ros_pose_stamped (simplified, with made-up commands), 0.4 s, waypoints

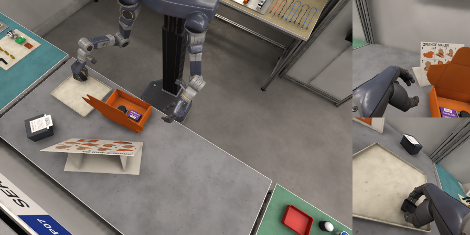R 462 -402 28, 0 0 -100, 94 -33 0, 27, tips 15 27 124, 24 69 125, 7 68 125, -10 41 64, -21 39 57. L 525 256 206, 30 -64 -71, -91 -42 0, 35, tips 15 -22 125, 23 -72 126, 6 -72 125, -10 -40 66, -22 -39 60. Base. Camera 955 482 1183, -41 -15 -90, -45 89 5
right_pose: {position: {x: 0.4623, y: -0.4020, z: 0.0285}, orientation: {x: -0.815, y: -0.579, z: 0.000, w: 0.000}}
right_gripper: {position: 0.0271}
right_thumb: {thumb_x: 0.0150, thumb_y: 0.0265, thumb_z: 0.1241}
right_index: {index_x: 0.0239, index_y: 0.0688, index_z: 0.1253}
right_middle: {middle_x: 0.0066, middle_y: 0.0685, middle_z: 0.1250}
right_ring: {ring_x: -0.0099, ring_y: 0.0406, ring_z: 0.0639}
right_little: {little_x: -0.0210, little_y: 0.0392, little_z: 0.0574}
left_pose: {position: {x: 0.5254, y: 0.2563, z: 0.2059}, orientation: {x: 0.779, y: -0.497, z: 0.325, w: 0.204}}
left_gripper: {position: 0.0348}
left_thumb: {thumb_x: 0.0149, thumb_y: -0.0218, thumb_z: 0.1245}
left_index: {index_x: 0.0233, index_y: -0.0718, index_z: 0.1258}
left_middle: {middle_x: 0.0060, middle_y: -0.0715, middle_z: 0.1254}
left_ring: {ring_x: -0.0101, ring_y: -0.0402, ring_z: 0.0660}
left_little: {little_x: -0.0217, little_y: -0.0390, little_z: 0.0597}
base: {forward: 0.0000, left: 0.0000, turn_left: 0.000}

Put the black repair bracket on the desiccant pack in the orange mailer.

right_pose: {position: {x: 0.4614, y: -0.4029, z: 0.0672}, orientation: {x: -0.816, y: -0.579, z: 0.000, w: 0.000}}
right_gripper: {position: 0.0121}
right_thumb: {thumb_x: 0.0170, thumb_y: 0.0451, thumb_z: 0.1185}
right_index: {index_x: 0.0226, index_y: 0.0580, index_z: 0.1224}
right_middle: {middle_x: 0.0056, middle_y: 0.0584, middle_z: 0.1220}
right_ring: {ring_x: -0.0099, ring_y: 0.0405, ring_z: 0.0594}
right_little: {little_x: -0.0200, little_y: 0.0392, little_z: 0.0544}
left_pose: {position: {x: 0.5250, y: 0.2564, z: 0.2060}, orientation: {x: 0.779, y: -0.497, z: 0.325, w: 0.204}}
left_gripper: {position: 0.0353}
left_thumb: {thumb_x: 0.0150, thumb_y: -0.0218, thumb_z: 0.1245}
left_index: {index_x: 0.0230, index_y: -0.0718, index_z: 0.1258}
left_middle: {middle_x: 0.0061, middle_y: -0.0715, middle_z: 0.1254}
left_ring: {ring_x: -0.0102, ring_y: -0.0395, ring_z: 0.0655}
left_little: {little_x: -0.0216, little_y: -0.0396, little_z: 0.0590}
base: {forward: 0.0000, left: 0.0001, turn_left: 0.000}
